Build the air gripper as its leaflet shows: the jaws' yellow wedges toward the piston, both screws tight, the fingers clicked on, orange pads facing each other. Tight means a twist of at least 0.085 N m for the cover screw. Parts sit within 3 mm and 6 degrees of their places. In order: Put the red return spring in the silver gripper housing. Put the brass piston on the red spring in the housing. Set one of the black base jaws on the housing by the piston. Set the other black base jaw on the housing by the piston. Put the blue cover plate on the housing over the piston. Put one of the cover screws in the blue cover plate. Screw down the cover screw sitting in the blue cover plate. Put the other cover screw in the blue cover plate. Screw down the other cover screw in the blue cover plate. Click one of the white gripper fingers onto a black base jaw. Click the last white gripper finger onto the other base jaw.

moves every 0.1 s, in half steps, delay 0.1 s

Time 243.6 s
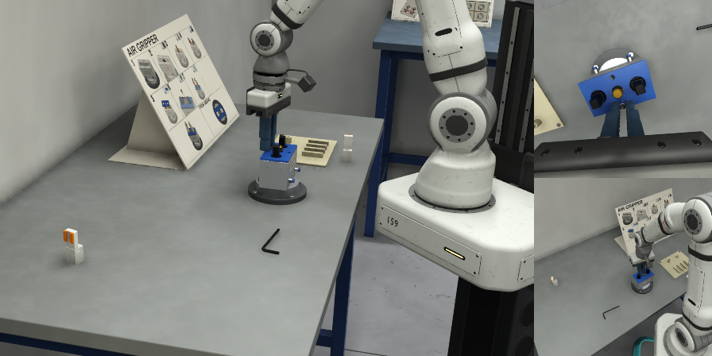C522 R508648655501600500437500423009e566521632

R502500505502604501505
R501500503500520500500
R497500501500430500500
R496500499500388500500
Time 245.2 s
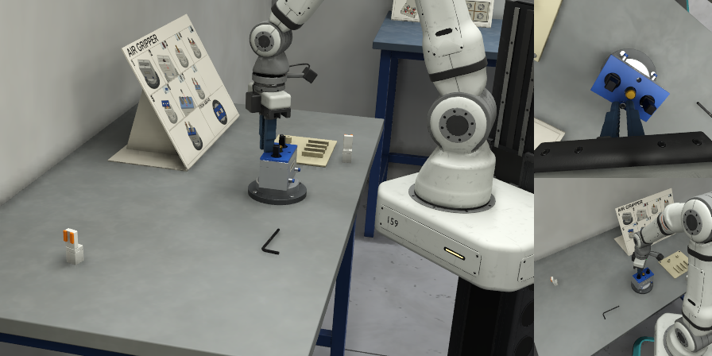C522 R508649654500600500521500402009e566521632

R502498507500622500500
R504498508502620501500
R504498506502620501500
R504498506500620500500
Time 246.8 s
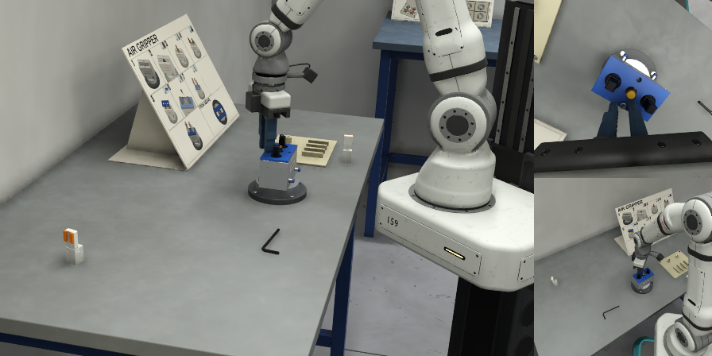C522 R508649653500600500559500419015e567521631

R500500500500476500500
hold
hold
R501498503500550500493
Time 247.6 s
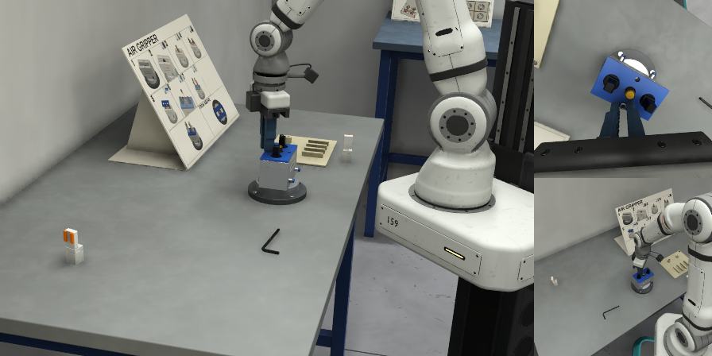C522 R508648654500600500515500401009e566521632

R499500508500614500500
R500500506502616501500
R502500507502616501500
R502500505502614501500
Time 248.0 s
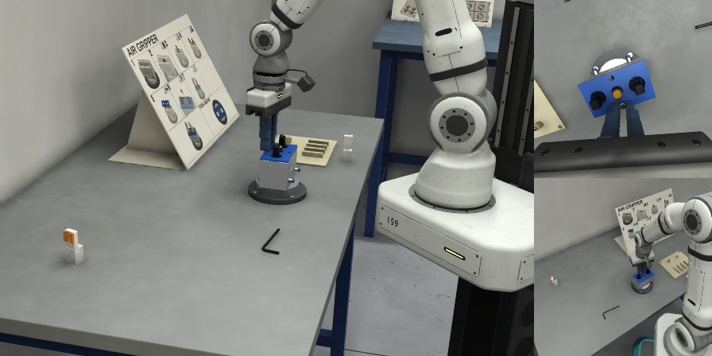C522 R508648655501600500434500425009e567521632

R502500505502598501506
R501500504500518500500
R497500501500430500500
R496500499500388500500
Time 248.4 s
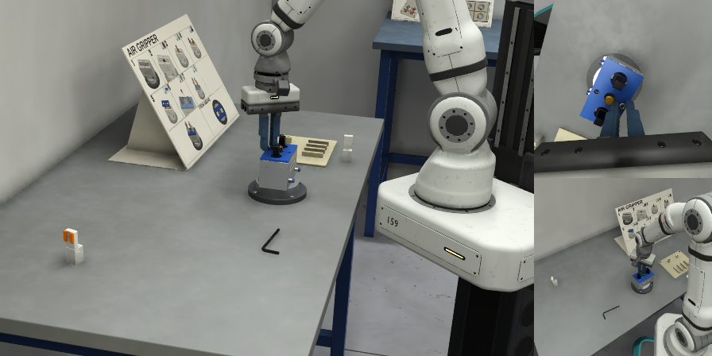C522 R509648656501600500412500453015e567521632

R496500494500380500500
R496500494500382500500
R498498495500382500500
R500498494500380500500
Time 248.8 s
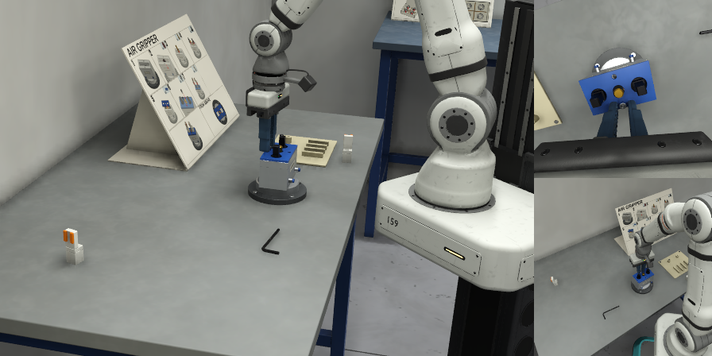C522 R508649655500600500480500402015e566521632

R502500494500380500500
R501500496500382500500
R501500496500398500493
R500498500500480500500
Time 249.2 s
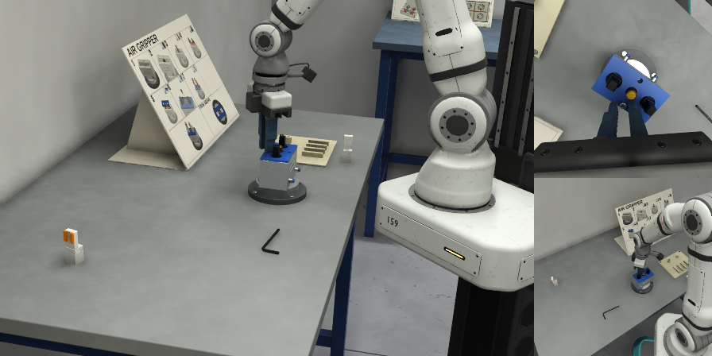C522 R508648654500600500563500423015e567521631

R499498504500570500500
R498498506500612500500
R499498508500620500500
R500498506500620500500
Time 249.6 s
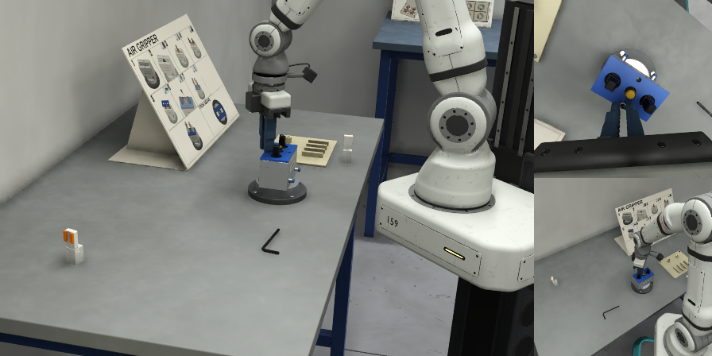C522 R508648654500600500521500402009e566521632

R502498507500620500500
R502498505502620501500
R504498506502618501500
R505498504500618500500
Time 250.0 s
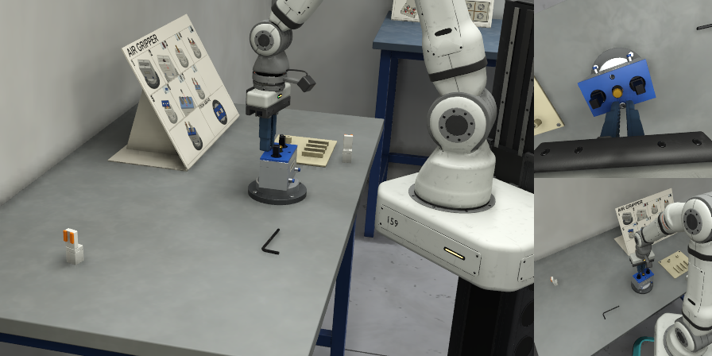C522 R508648655500600500436500423009e567521632

R505498504500604500506
R502498501500520500500
R498498499500430500500
R497498497500390500500
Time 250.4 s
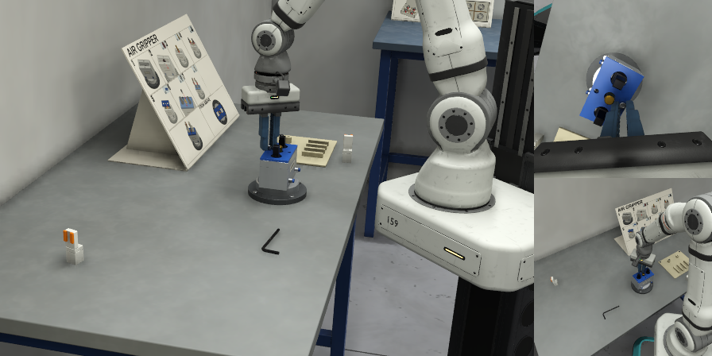C522 R509648656500600500412500453015e567521632

R497500497500382500500
R497500497500380500500
R499500496500380500500
R500500494500382500500
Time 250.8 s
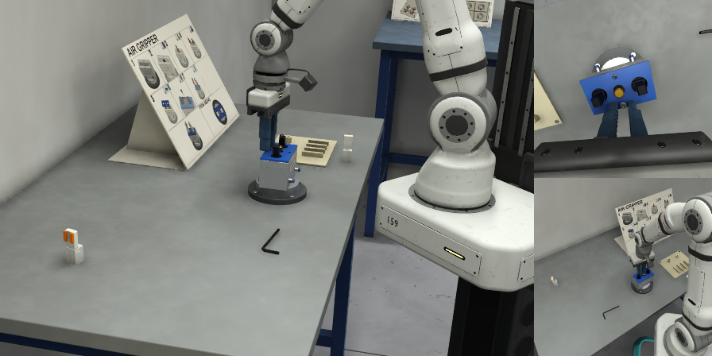C522 R508648655500600500481500402015e567521632

R502500494500382500500
R502500494500380500500
R501500496500398500493
R500500500500480500500
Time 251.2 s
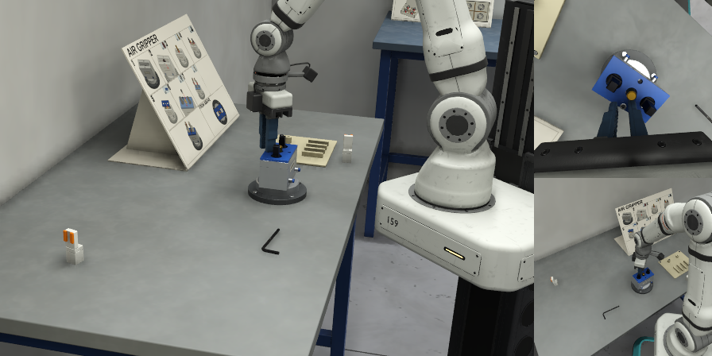C522 R508648654500600500563500423015e567521631

R499500502500568500500
R496500505500612500500
R498500506500620500500
R498500506500618500500
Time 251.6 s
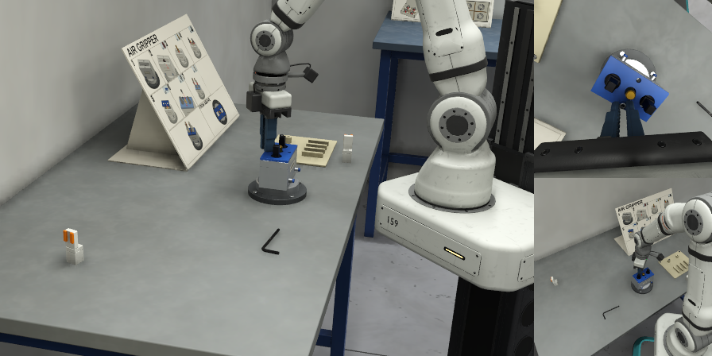C522 R508648654500600500520500402009e567521631

R500500506500618500500
R500500506500620500500
R502500507500620500500
R502500507500618500500
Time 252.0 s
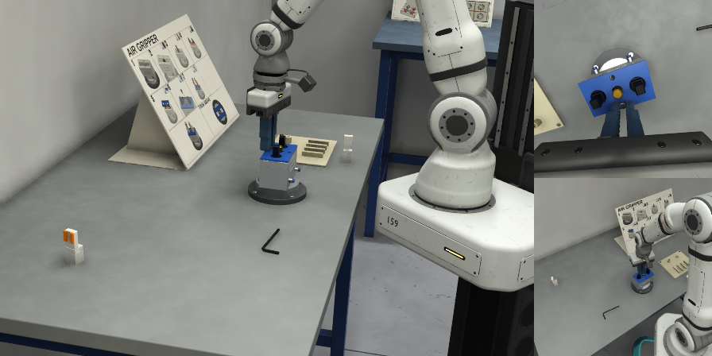C522 R508648655500600500436500423009e567521632

R502500507500602500506
R501500504502520501500
R497500501502432501500
R498500495500390500500
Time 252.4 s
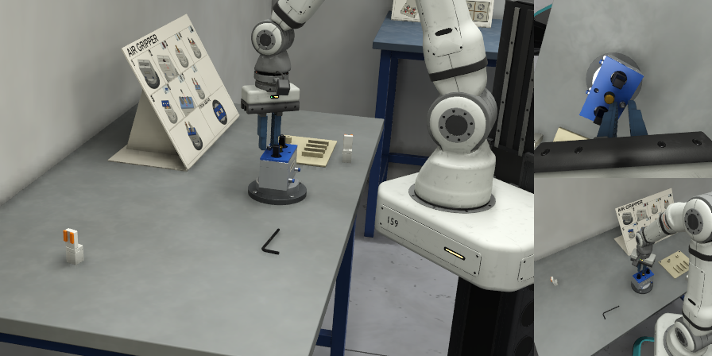C522 R509648656500600500412500453015e567521632

R496500494500380500500
R498500495500380500500
R499500496500382500500
R500500494500382500500
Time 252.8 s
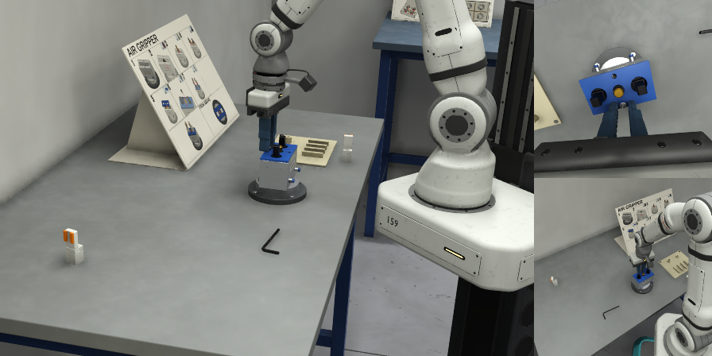C522 R508649655500600500481500402015e566521632

R500500494500380500500
R502500494500380500500
R503500497500398500493
R500500500500480500500
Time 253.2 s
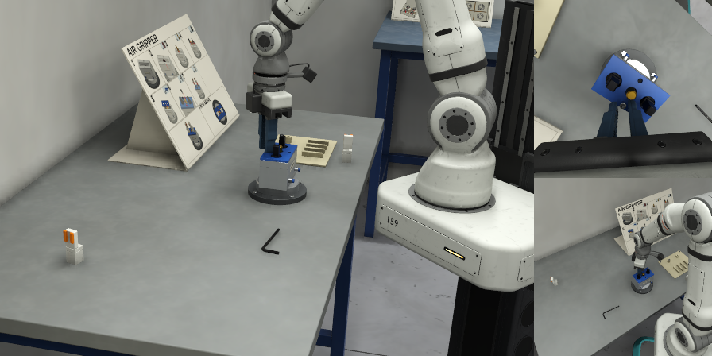C522 R508649653500600500563500423015e567521631

R497500503500570500500
R496500505500612500500
R497498508502618501500
R499498508502620501500
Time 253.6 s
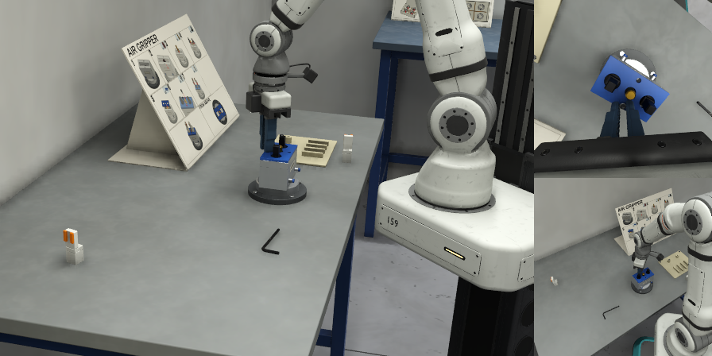C522 R508649654500600500520500402009e566521632

R499498508500620500500
R502498507500620500500
R502498507500620500500
R502498505500618500500
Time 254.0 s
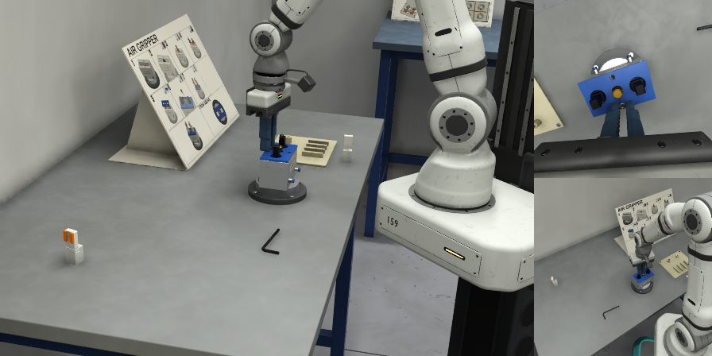C522 R508649655500600500436500423009e566521632

R502498505502602501505
R499498504502522501500
R495498502500434500500
R496498499500392500500
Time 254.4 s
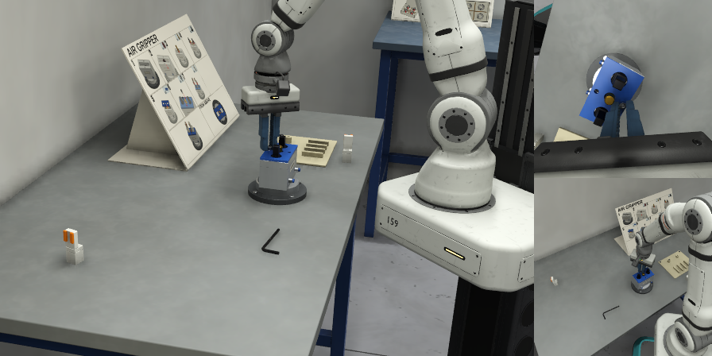C522 R508648656500600500411500454014e566521632

R498500495500384500500
R498500495500386500500
R498500495500386500500
R499500496500384500500
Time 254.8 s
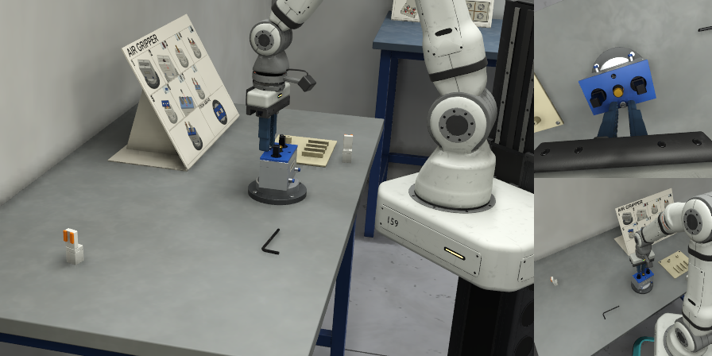C522 R508648655500600500477500403014e566521632

R502500494500384500500
R504500495500386500500
R504500495500394500500
R503500497500432500500
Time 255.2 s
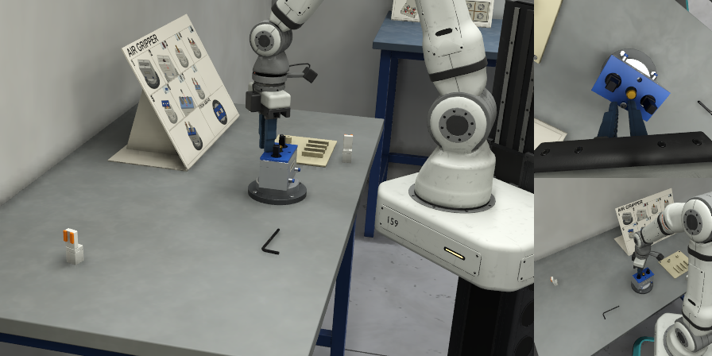C522 R508648654500600500559500419014e567521631

hold
hold
R499500502500500500500
hold
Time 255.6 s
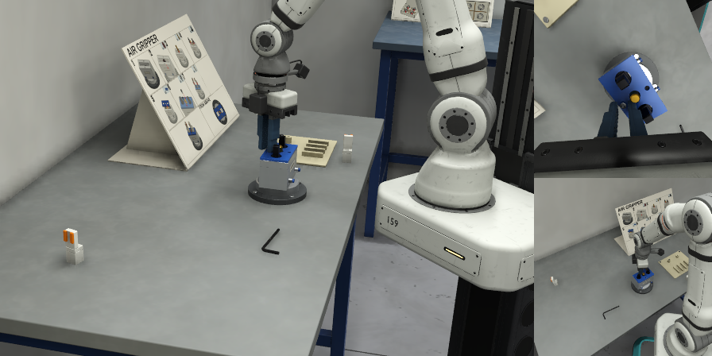C522 R508648653500600500574500432014e567521631

R500500500
R500500500500508500494
R499500502500548500500
R497500503500592500500
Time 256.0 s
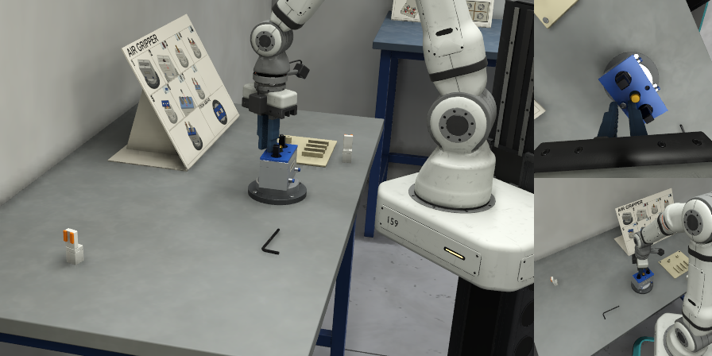C522 R508648653500600500569500428010e567521631

R496500505500612500500
R498498506500614500500
R498498506502614501497
R500498506502616501500
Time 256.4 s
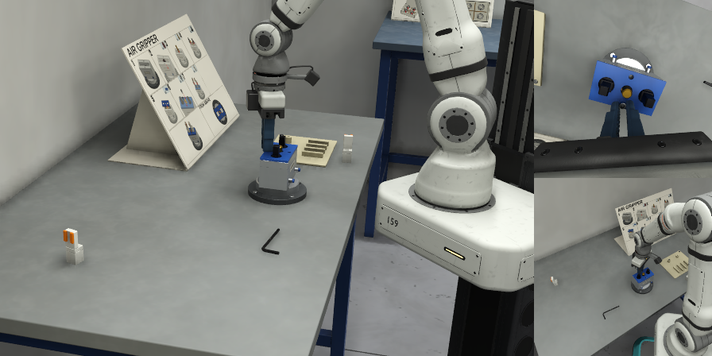C522 R508648654500600500494500400009e566521632

R500498506500616500500
R502498507500614500500
R502498507500614500500
R502498505502600501505
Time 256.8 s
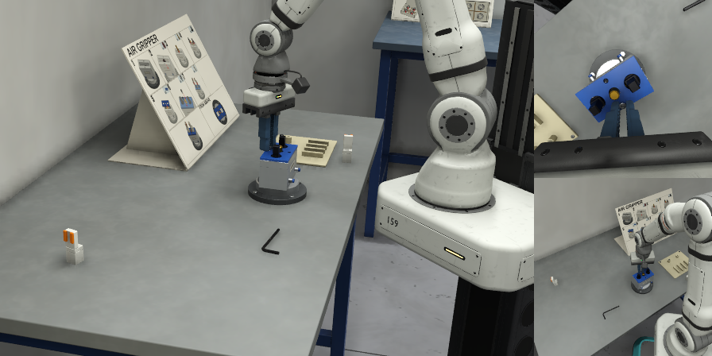C522 R508648655501600500420500440009e567521632

R501498504502518501500
R497498503500430500500
R496498501500388500500
R495500496500380500500
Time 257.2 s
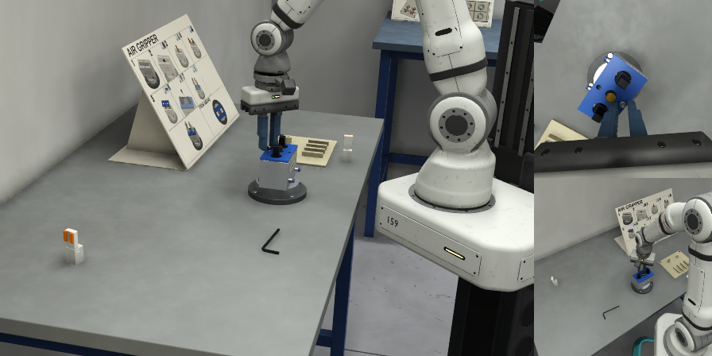C522 R508648656500600500424500435014e567521632

R498500493500380500500
R498500493500382500500
R500500494500382500500
R500500494500382500500
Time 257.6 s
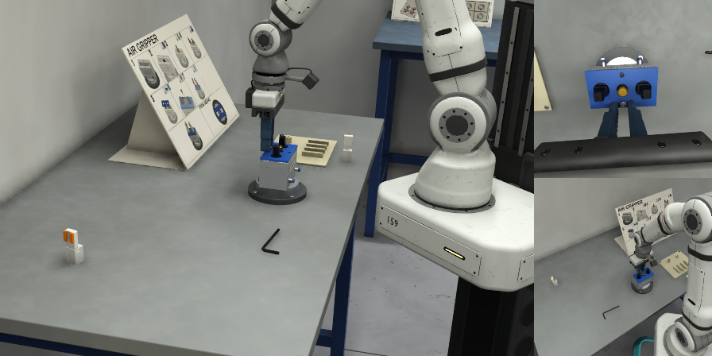C522 R508648654500600500503500400014e566521631

R501500496500382500500
R503500497500398500494
R502498501500480500500
R499498504500568500500
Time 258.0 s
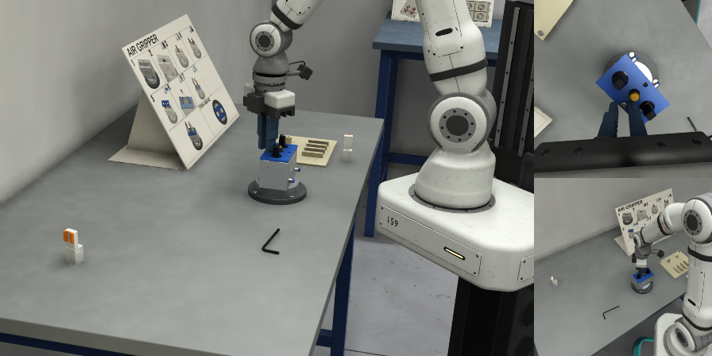C522 R508648653500600500570500429010e567521631

R495498507500610500500
R495498507500620500500
R497498508502622501497
R497498508502622501500
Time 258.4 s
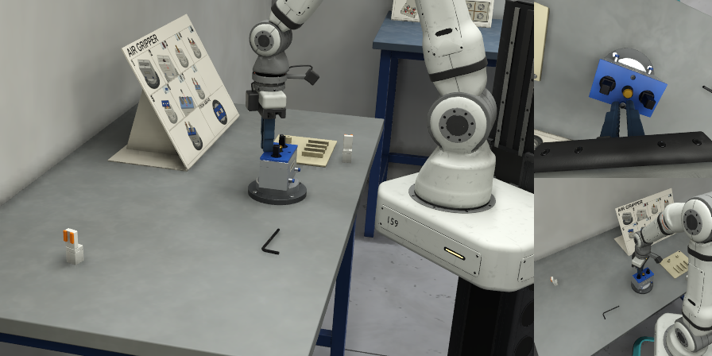C522 R508648654501600500499500400009e566521632

R500498506502620501500
R502498507500620500500
R502498505499622502500
R502498505502606501505
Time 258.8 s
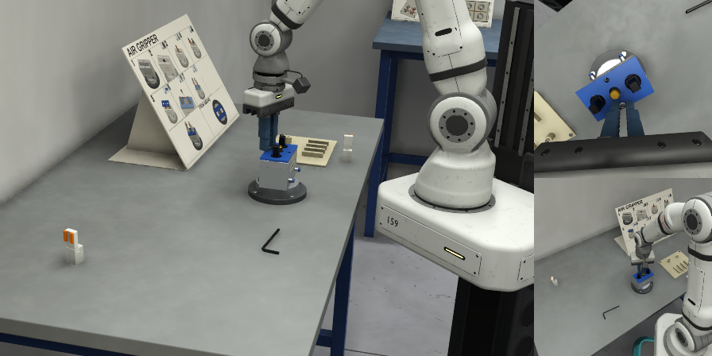C522 R508648655501600499421500438009e567521632

R499500502502522501500
R496500501500432500500
R496498499500390500500
R497498497500382500500
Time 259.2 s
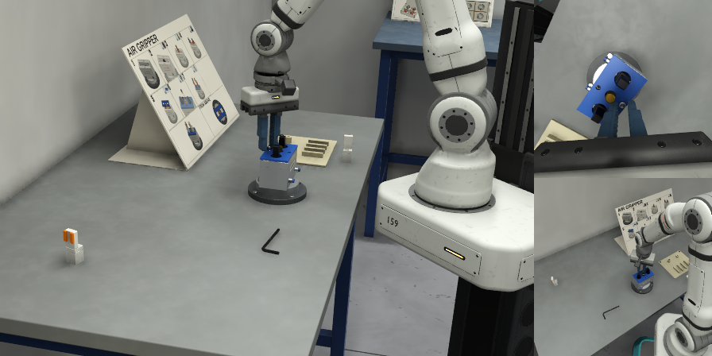C522 R508648655500600500424500435014e566521632

R498498495500380500500
R498500495500380500500
R500500494500382500500
R502500494500382500500
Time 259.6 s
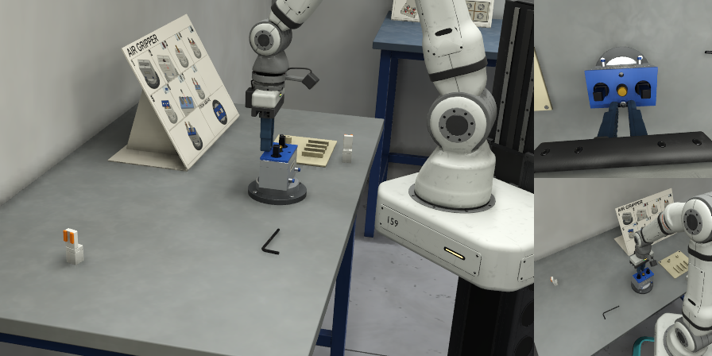C522 R508648654500600500503500400014e567521631

R502500494500380500500
R501500496500398500494
R500500500500480500500
R499500504500570500500
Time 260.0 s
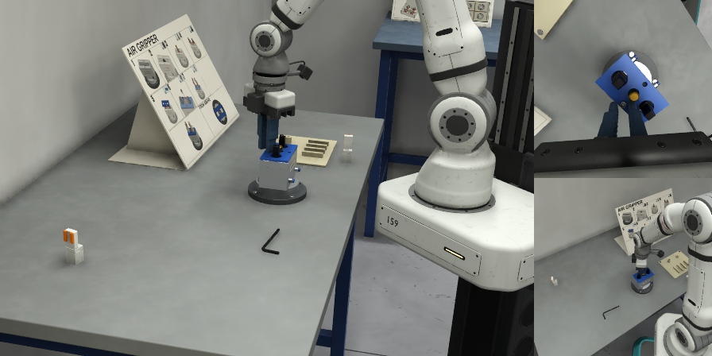C522 R508648653500600500570500429014e567521631

R498500506500612500500
R497500508500618500500
R497500508500618500500
R499500508500620500497
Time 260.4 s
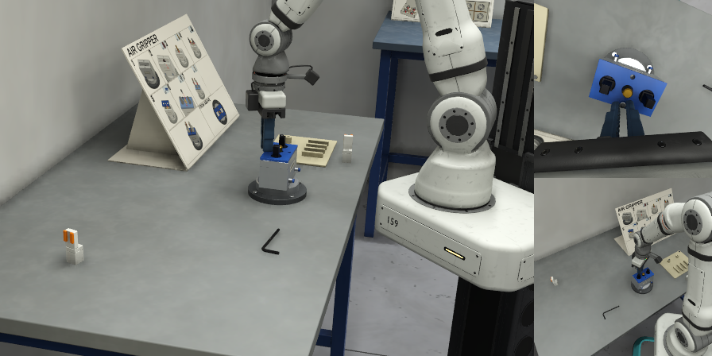C522 R508648654500600500498500400009e566521632

R501500509502620501500
R502500507502620501500
R502500507500620500500
R502500505500602500506
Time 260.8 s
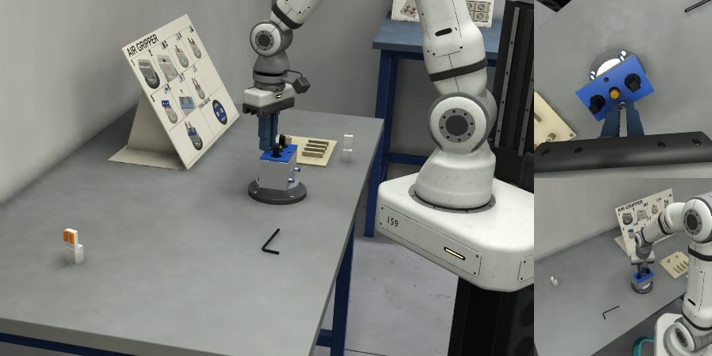C522 R508648655500600500421500439009e567521632

R499500502502520501500
R496500501502432501500
R496500499500390500500
R497498497500382500500
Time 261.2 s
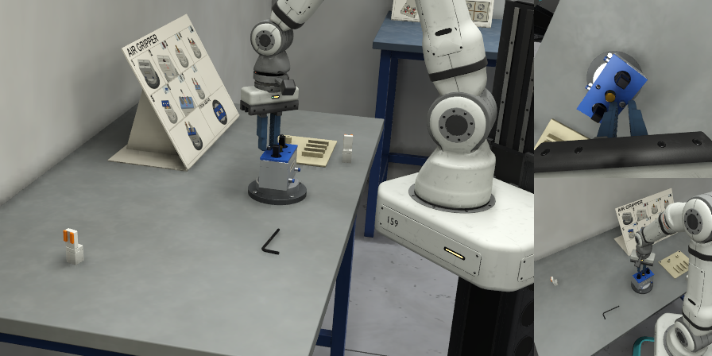C522 R508648656500600500424500435015e566521632

R498498495500380500500
R498500493500380500500
R500500494500382500500
R502500494500382500500
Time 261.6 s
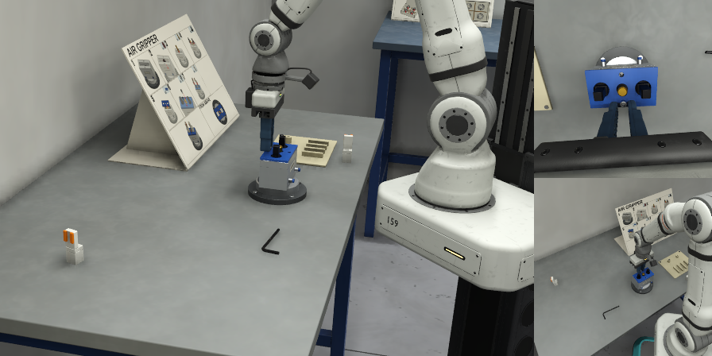C522 R508648654500600500503500400015e566521631

R504500495500382500500
R503500497500398500493
R500500500500480500500
R497500501500568500500
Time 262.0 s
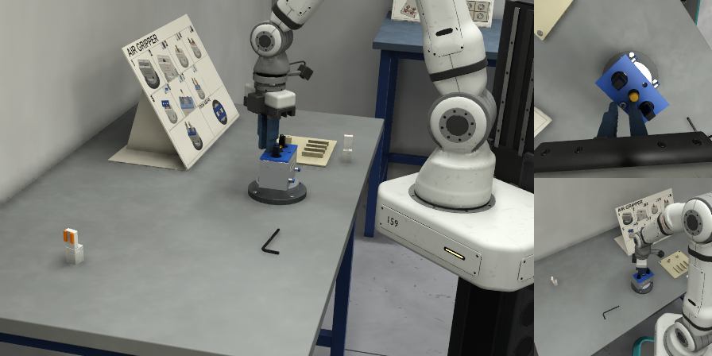C522 R508648654500600500570500429015e567521631

R499500504500610500500
R497498508500618500500
R499498508500620500500
R499498508500620500500
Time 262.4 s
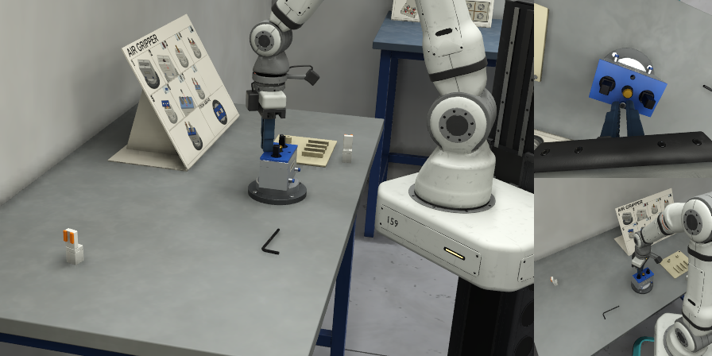C522 R508648654500600500498500400009e566521632

R500498506502618501500
R502498507502618501500
R502498505500618500500
R502498505500604500506
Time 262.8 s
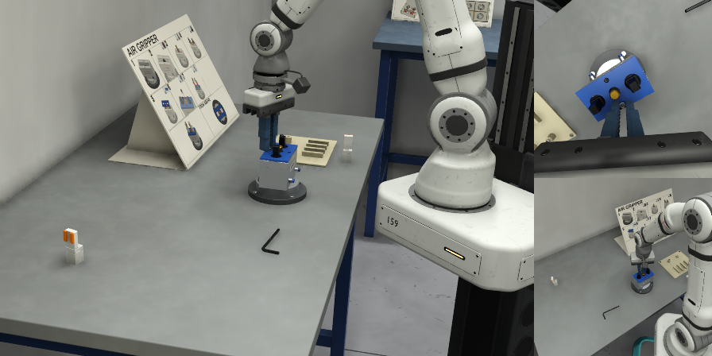C522 R508648655500600500421500439009e567521632

R499498502502522501500
R496498501502434501500
R496498499500392500500
R497500497500384500500
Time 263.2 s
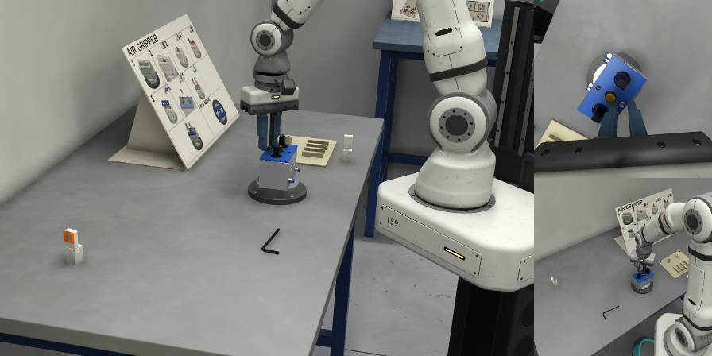C522 R508648655500600500423500437015e567521632

R498500495500384500500
R498500495500384500500
R499500496500386500500
R502500494500386500500
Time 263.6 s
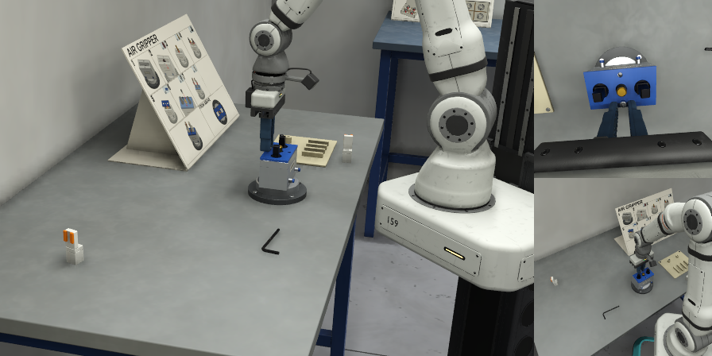C522 R508648654500600500499500400015e566521632

R502500494500384500500
R504500495500392500500
R503500497500434500500
R501500498500476500500
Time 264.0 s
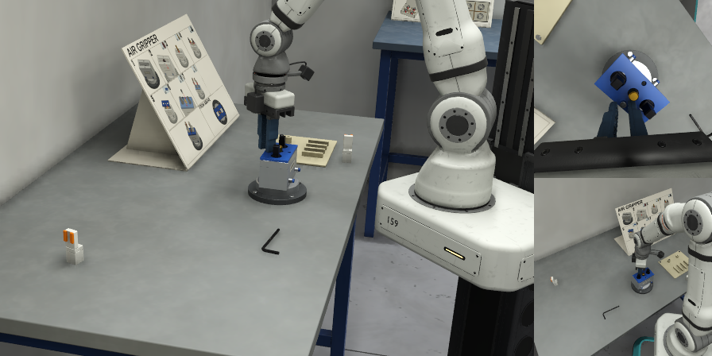C522 R508648653500600500571500429015e567521631

R500500500
hold
R500500500500510500493
R499498502500550500500
